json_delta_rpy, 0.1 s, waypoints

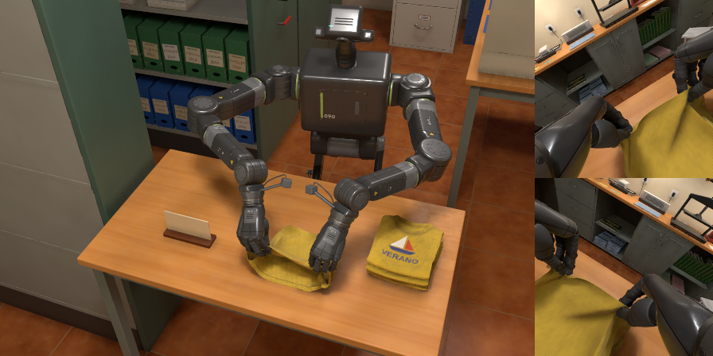R 652 -141 90, -3 24 -97, 100 -6 -5, 0, tips 15 43 125, 22 50 126, 8 51 126, -13 47 122, -28 49 110. L 679 0 91, -11 -21 -97, -97 25 6, 0, tips 14 -45 124, 22 -51 126, 4 -51 126, -12 -47 121, -28 -49 110. Base. Camera 1717 157 1260, -75 -20 -64, -22 98 -5

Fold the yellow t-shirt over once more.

{"right": {"position": {"x": 0.4, "y": 0.3, "z": 0.1}, "rotation": {"roll": -0.5, "pitch": 0.1, "yaw": -0.7}, "thumb": {"thumb_x": 7.0, "thumb_y": 44.4, "thumb_z": -28.3}, "index": {"index_x": -4.9, "index_y": -26.8, "index_z": -13.7}, "middle": {"middle_x": -3.1, "middle_y": -13.5, "middle_z": -7.2}, "ring": {"ring_x": 0.0, "ring_y": 0.5, "ring_z": -0.4}, "little": {"little_x": 0.1, "little_y": 0.0, "little_z": 0.0}}, "left": {"position": {"x": -0.1, "y": -0.2, "z": -0.2}, "rotation": {"roll": 0.3, "pitch": 0.1, "yaw": 0.0}, "thumb": {"thumb_x": 4.4, "thumb_y": -21.3, "thumb_z": -9.5}, "index": {"index_x": -2.3, "index_y": 13.4, "index_z": -5.5}, "middle": {"middle_x": 0.9, "middle_y": 6.5, "middle_z": -3.6}, "ring": {"ring_x": 0.0, "ring_y": 0.1, "ring_z": 0.0}, "little": {"little_x": 0.1, "little_y": -0.3, "little_z": 0.0}}}
